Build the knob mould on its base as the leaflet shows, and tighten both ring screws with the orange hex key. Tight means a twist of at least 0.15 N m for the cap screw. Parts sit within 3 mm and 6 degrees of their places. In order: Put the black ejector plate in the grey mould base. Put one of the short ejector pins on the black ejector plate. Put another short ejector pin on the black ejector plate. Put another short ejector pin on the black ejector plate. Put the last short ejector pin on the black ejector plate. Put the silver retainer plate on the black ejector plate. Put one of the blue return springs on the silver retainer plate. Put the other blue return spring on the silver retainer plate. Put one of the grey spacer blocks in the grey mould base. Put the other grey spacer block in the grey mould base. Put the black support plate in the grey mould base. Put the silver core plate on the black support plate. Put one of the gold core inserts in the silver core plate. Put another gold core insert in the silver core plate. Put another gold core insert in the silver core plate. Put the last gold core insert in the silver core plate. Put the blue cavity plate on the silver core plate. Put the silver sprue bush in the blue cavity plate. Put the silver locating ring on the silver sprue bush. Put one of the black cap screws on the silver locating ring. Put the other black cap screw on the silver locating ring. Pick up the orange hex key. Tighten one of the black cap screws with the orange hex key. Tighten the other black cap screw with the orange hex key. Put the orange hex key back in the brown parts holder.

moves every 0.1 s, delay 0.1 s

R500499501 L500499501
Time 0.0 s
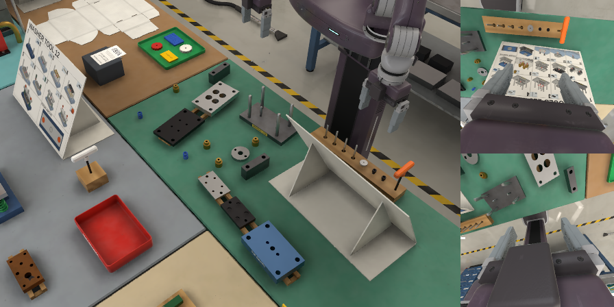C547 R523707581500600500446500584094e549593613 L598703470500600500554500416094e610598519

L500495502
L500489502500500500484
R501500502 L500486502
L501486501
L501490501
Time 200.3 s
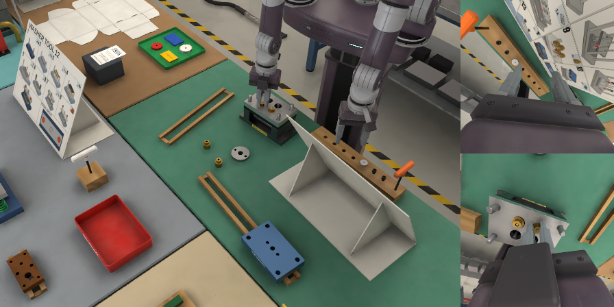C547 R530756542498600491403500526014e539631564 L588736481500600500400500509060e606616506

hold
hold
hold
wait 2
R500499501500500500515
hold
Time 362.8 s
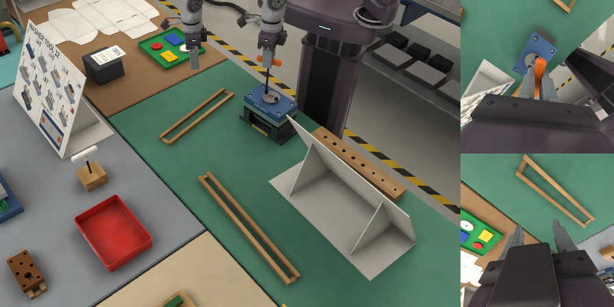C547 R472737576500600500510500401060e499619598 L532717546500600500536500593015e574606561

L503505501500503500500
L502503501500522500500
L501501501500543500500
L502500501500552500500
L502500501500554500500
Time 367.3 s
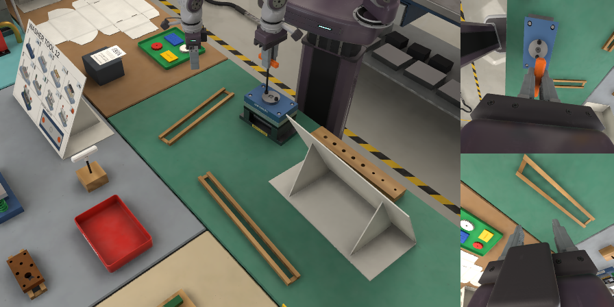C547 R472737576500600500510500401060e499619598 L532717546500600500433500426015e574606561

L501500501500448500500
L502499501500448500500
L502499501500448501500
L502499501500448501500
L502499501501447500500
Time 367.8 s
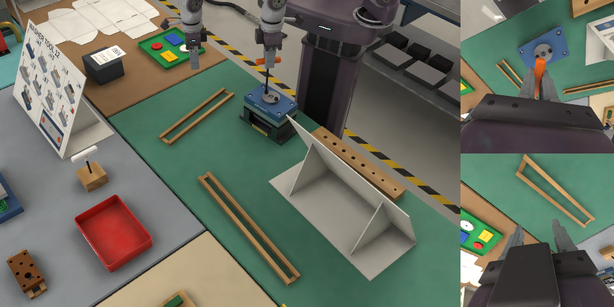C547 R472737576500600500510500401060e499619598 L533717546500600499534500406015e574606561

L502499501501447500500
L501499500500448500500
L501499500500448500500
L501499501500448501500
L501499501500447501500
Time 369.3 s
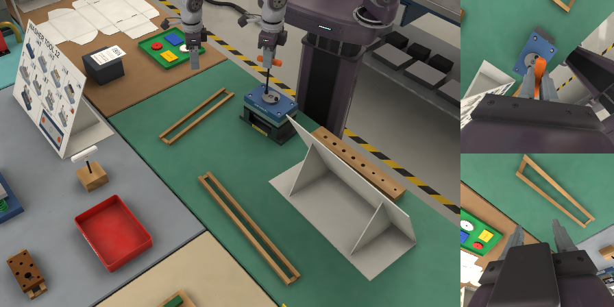C547 R472737576500600500510500401060e499619598 L532717547500600500537500593015e574606561

hold
hold
L502499500
L502500499
L501503499
L501506499500504500500
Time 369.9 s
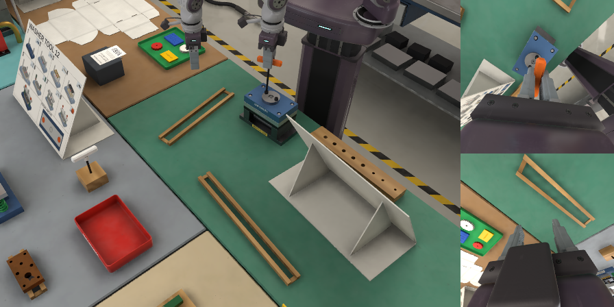C547 R472737576500600500510500401060e499619598 L532718546500600500536500593015e574606561

L502504500500522500500
L502501500499542500500
L502500500499552500500
L502500500500555500500
L502500500500554500500
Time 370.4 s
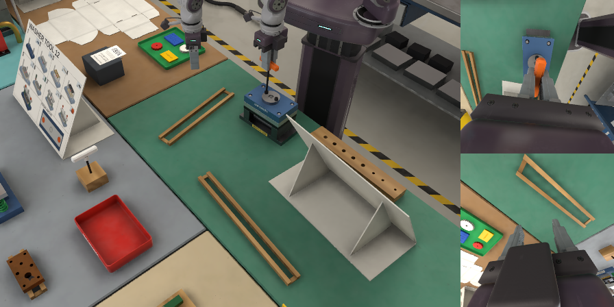C547 R472737576500600500510500401060e499619598 L533719546500600500590500544015e573607561

L501500501500554500500
L501500501499554500500
L502500500500554500500
L502500500500554500500
L501500500500554500500
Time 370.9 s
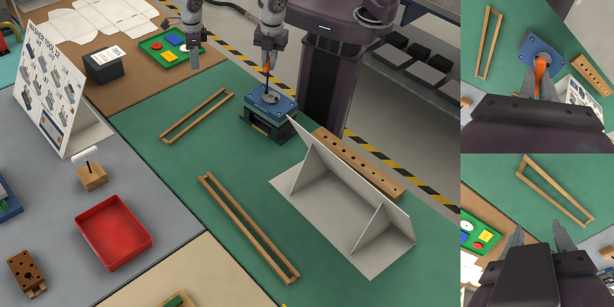C547 R472737576500600500510500401060e499619598 L533719546500600500585500447015e573607561

L501500501500554500500
L501500501500553500500
L501500500500554500500
L501500500500554500500
L501500500500554500500
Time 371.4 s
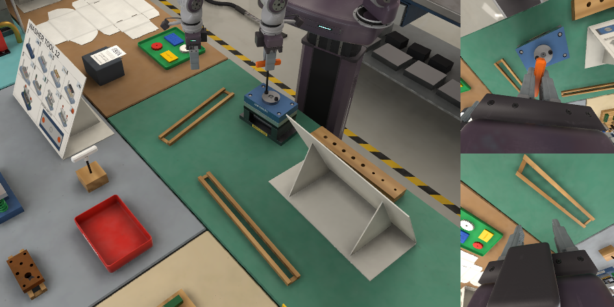C547 R472737576500600500510500401060e499619598 L533719546500600500509500400015e573607561

L501500500500554500500
L501500500500554501500
L501500500500554501500
L501500500500554500500
L501500500500554500500
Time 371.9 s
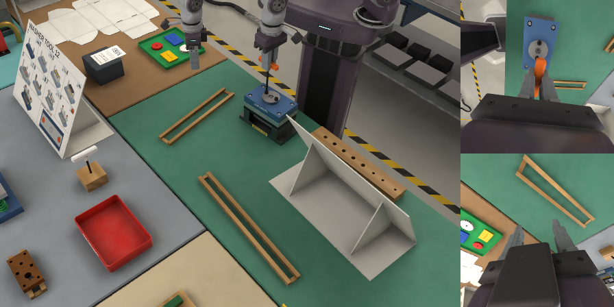C547 R472737576500600500510500401060e499619598 L532719546500600500420500440015e573607561

L501500500500554500500
L501500500499554501500
L501501501499554501500
L501501501500554500500
L501500500500554500500
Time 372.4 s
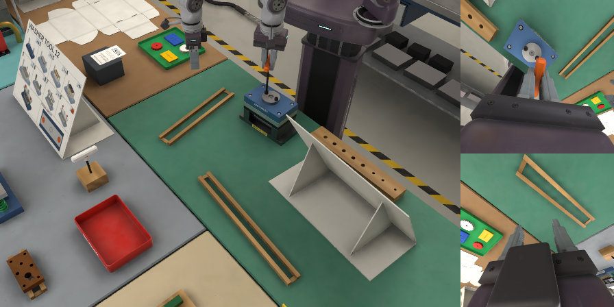C547 R472737576500600500510500401060e499619598 L532719546500600500407500537015e573607561

L501500500500551500500
L501500501500531500500
L502500501500511501500
L502500500500502501500
hold
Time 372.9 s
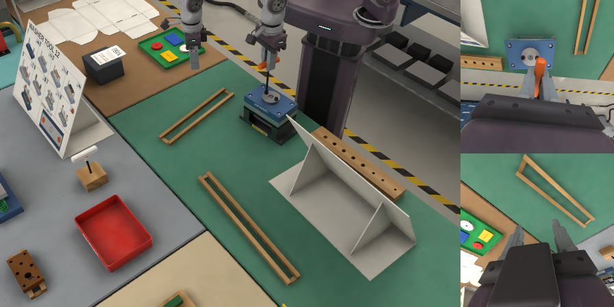C547 R472737576500600500510500401060e499619598 L532719546500600500444500583015e573607561

L501499500
L501496501
L501492501500496500500
L501491501500478500500
L501495501500458500500
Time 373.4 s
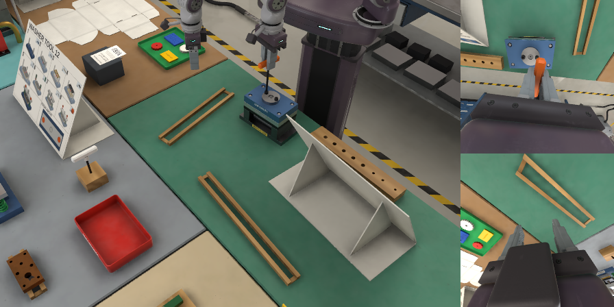C547 R471737576500600500510500401060e499619598 L532718546500600500438500579015e573606561

L502499500500449500500
L501499499500448500500
L501499500500449500500
L502499500500448500500
L503499501500448500500
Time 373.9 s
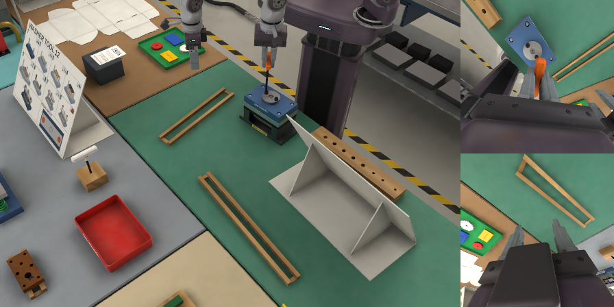C547 R472737576500600500510500401060e499619598 L532717546500600500400500496015e574606561

L502499501500448500500
L501499501500448500500
L501499501500448500500
L502500500500448500500
L502500500500448500500
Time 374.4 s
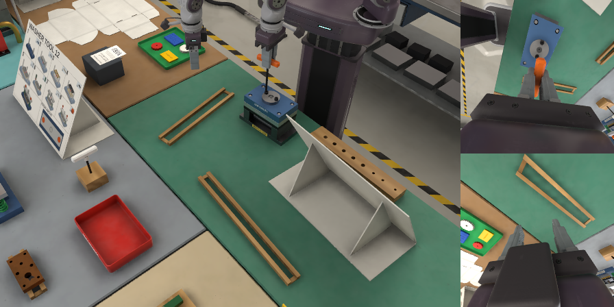C547 R472737576500600500510500401060e499619598 L532717546500600500457500410015e574606561

L502499500500448500500
L502499501500447500500
L502499501501448500500
L502499501500448501500
L501499500500447501500
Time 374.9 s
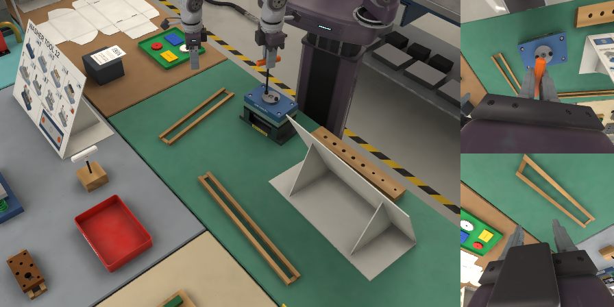C547 R472737576500600500510500401060e499619598 L533717546500600500543500410015e574606561

L501499501500448500500
L501499501500448500500
L501499501500448500500
L501499501500448501500
L501499501500448501500
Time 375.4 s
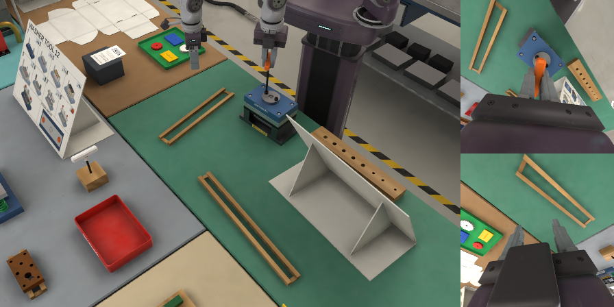C547 R472737576500600500510500401060e499619598 L532717546500600500599500487015e574606561

L502499501500448500500
L502499501500448500500
L501499500500448500500
L501499500500450501500
L501499500500461501500
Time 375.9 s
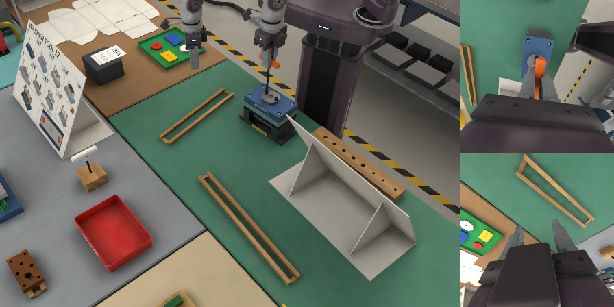C547 R472737576500600500510500401060e499619598 L532717547500600500566500575015e574606561

L501499500500475500500
L501499500500486500500
L501499500500494500500
hold
hold
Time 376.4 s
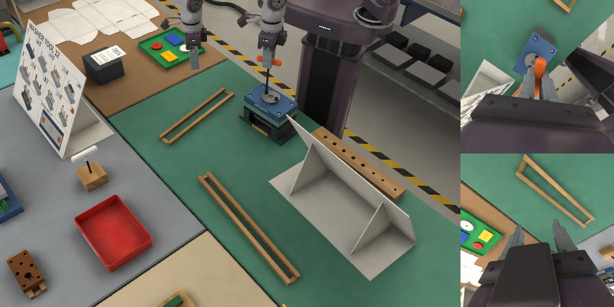C547 R472737576500600500510500401060e499619598 L532717546500600500536500593015e574606561

L502499500500500500500
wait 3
L501500500
L501502500
L502504500
L502506500500503500500
L502504500500522500500
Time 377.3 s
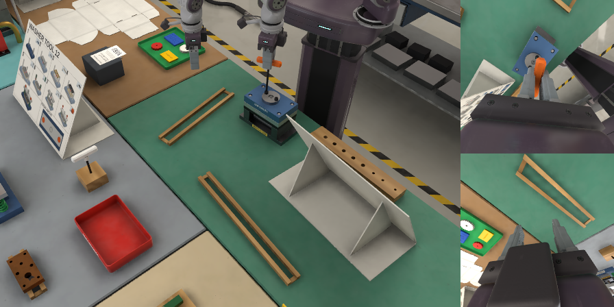C547 R472737576500600500510500401060e499619598 L532718546500600500536500593015e573607561

L501501500499543500500
L502500500499552500500
L502500500500554500500
L502500500500554500500
L502500500500554500500
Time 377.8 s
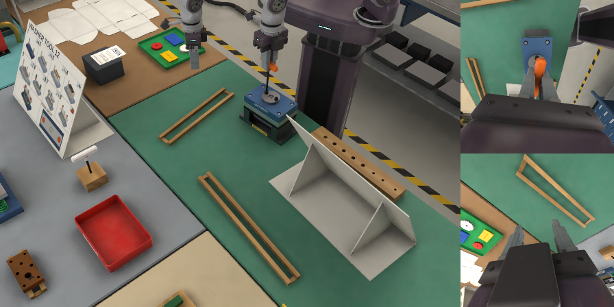C547 R472737576500600500510500401060e499619598 L533719546500600500589500545015e573607561

L502500500499554500500
L501500500499554500500
L501500500499554500500
L501500499500554500500
L501500499500554500500
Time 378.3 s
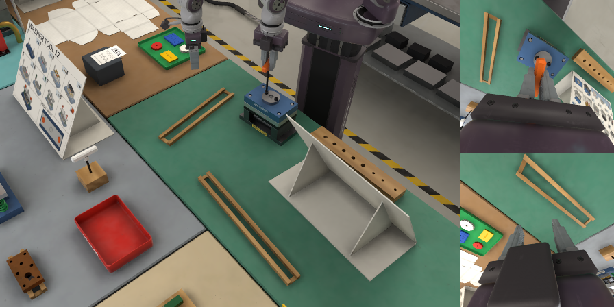C547 R472737576500600500510500401060e499619598 L533719546500600500585500447015e573607561

L501500500499554500500
L501500500499554501500
L501500500500554501500
L501500500500554500500
L501500500499554500500
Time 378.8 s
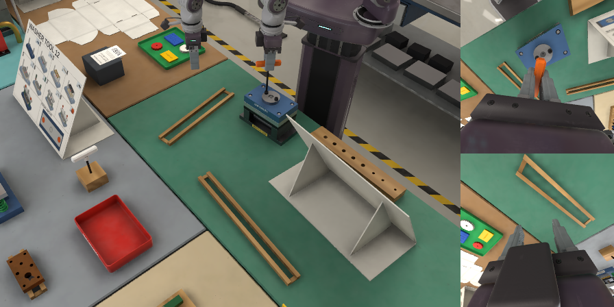C547 R472737576500600500510500401060e499619598 L533720546500600500499500400015e573607560

L501500500499554500500
L501500500500553500500
L501500500500554500500
L502499500500554501500
L502499500500553501500
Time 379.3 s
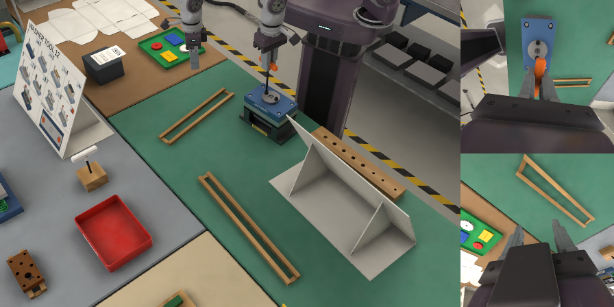C547 R472737576500600500510500401060e499619598 L532720546500600500414501449015e573607560

L501500501499553500500
L501500501499554500500
L501500500500554500500
L501500500500554500500
L502500501500550500500
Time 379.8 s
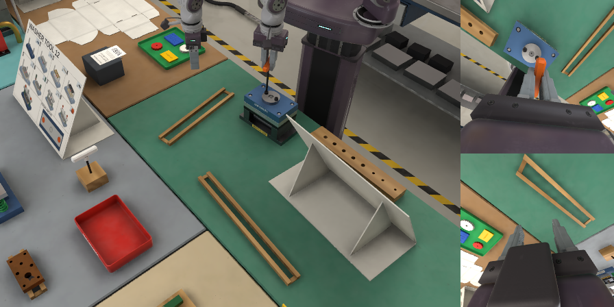C547 R472737576500600500510500401060e499619598 L532720546500600500416500554015e573607561

L502500501500531500500
L502500501500511500500
hold
hold
L502495501
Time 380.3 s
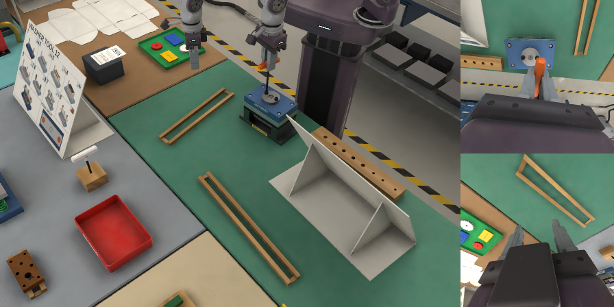C547 R472737576500600500510500401060e499619598 L532720546500600500443500582015e573607561

L502492501500496500500
L501491501500478500500
L502495501500459500500
L501498500500450500500
L501500499500448500500
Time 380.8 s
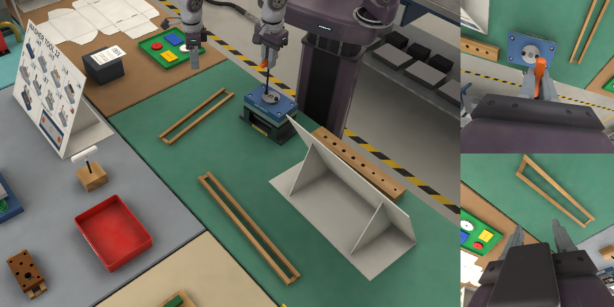C547 R472737576500600500510499401060e499619599 L533717547500600500414500551015e574606561

L501500499500448500500
L502500500500448500500
L502500501500448500500
L502499501500448500500
L502499501500448500500
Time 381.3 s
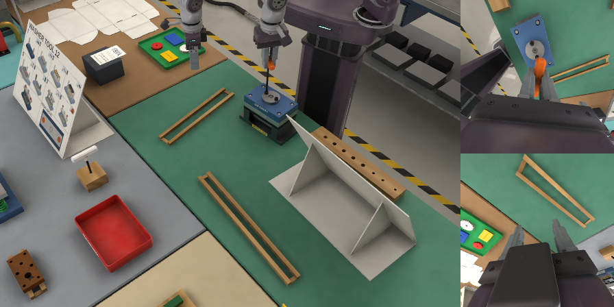C547 R472737576500600500510500401060e499619598 L532718546500600500410500457015e574606561

L502499500500448500500
L501499500500448500500
L501499500500448500500
L502499501500448501500
L502499501500447501500
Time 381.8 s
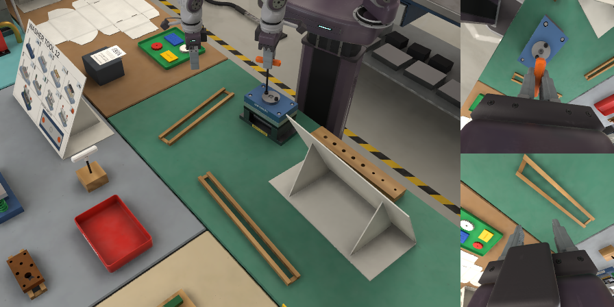C547 R472737576500600500510500401060e499619598 L532718546500600500476500403015e574606561

L502499501500447500500
L501499500500448500500
L501499500500448500500
L502500501500448501500
L502500501500448501500
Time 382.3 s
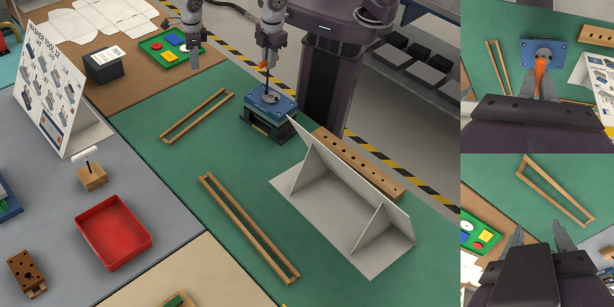C547 R472737576500600500510500401060e499619598 L533718546500600500568500427015e574606561

L501499501500448500500
L500499501500448500500
L500499501500447501500
L501499500500447501500
L502499500500448500500
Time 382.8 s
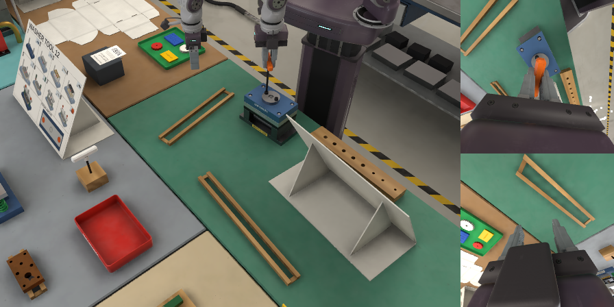C547 R472737576500600500510500401060e499619598 L532718546500600500596500527015e574606561

L501499500500448500500
L501499500500450501500
L502500501500462501500
L502499501500475500500
L501499500500486500500
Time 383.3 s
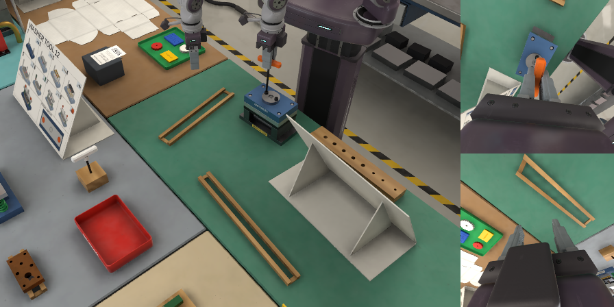C547 R472737576500600500510500401060e499619598 L533718546500600500548500588015e574606561

L501499500500494500500
hold
hold
L501499501500500500500
hold
hold
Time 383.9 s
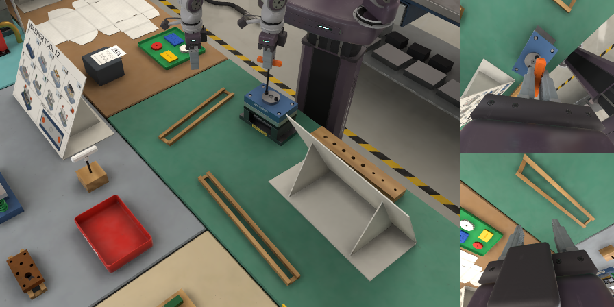C547 R472737576500600500510500401060e499619598 L532718546500600500536500593015e574606561

L502499500
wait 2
L501500500
L501501499
L501503499
L502504499
L502503500
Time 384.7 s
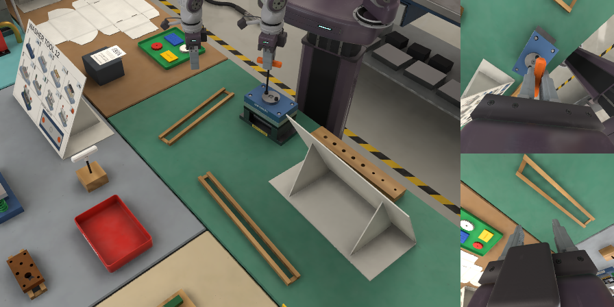C547 R472737576500600500510500401060e499619598 L532719546500600500536500593015e573607561

hold
hold
L502500500499521500500
L502500500499543500500
L502500500500551500500
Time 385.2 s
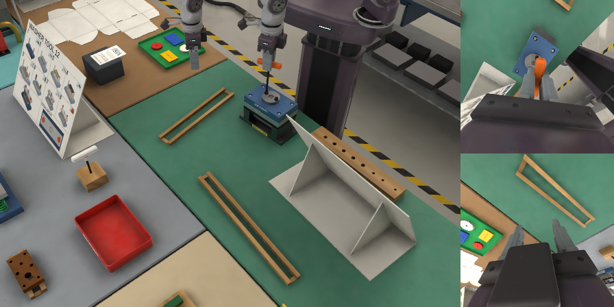C547 R472737576500600500510500401060e499619598 L532720546500600500547500588015e573607561

L502500500500552500500
L502500500500552500500
L502500500499552500500
L502500500499552500500
L502500500499552500500
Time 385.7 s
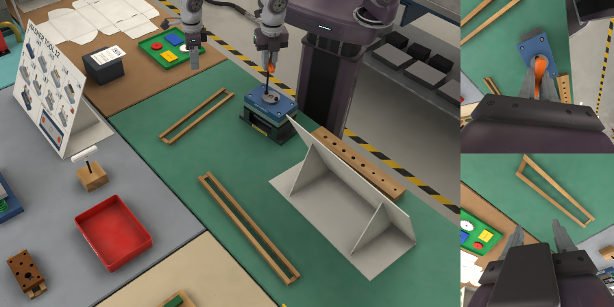C547 R472737576500600500510500401060e499619598 L533720546500600500599500510015e573607561

L502500499500552500500
L501500499500552500500
L501500499499552500500
L501500500499552500500
L501500500499552500500
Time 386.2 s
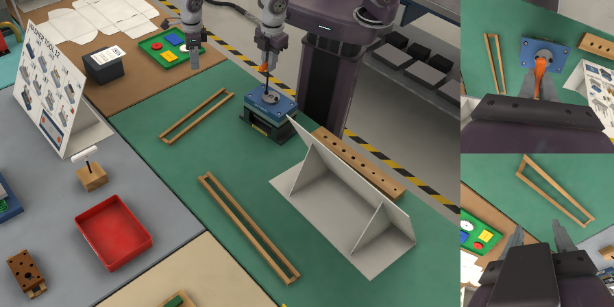C547 R472737576500600500510500401060e499619598 L533720546500600501556501417015e573607560

L501500500499552500500
L501500500499552500500
L501500500499552500500
L501500499500552500500
L501500499500551500500
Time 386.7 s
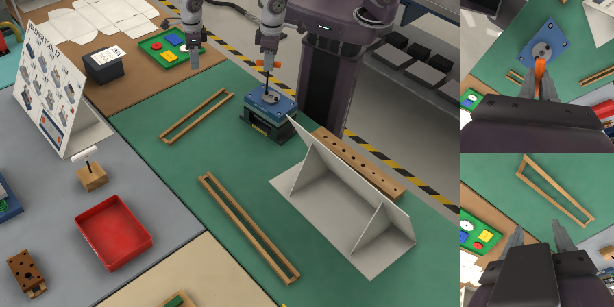C547 R472737576500600500510500401060e499619598 L533720546500600500471500404015e573607561

L501500500499552501500
L501500500499550501500
L501500500499537500500
L501500500500523500500
L501500500500517500500
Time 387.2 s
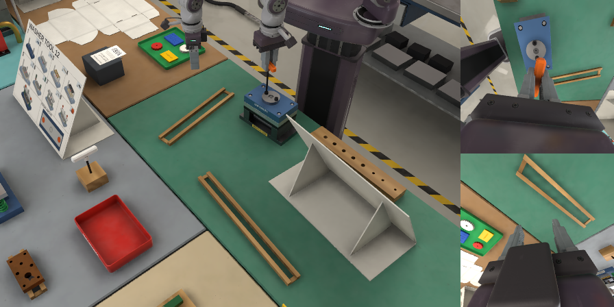C547 R472737576500600500510500401060e499619598 L532720546500600500406500466015e573607560

L501500501500517500500
L501500501499517501500
L501500501500516501500
L501500501500516500500
L501500501500516500500
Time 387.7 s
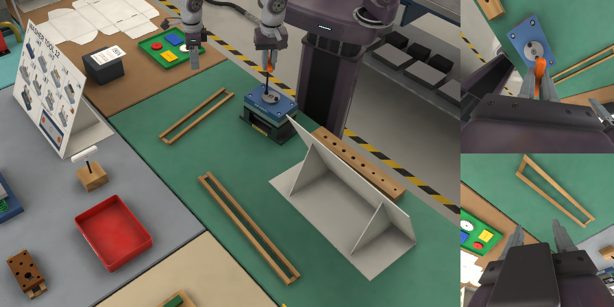C547 R472737576500600500510500401060e499619598 L532720546500600500400500495015e572607560

L501500501500511500500
hold
hold
L501500501500495500500
L501500501500490500500
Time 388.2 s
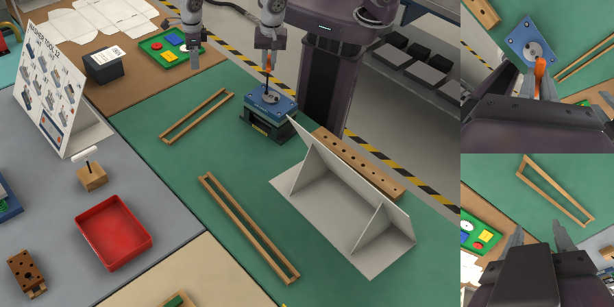C547 R472737576500600500510500401060e499619598 L532720546500600500400500507015e572607561

L501500501500491500500
hold
hold
hold
L502498501
L501496501
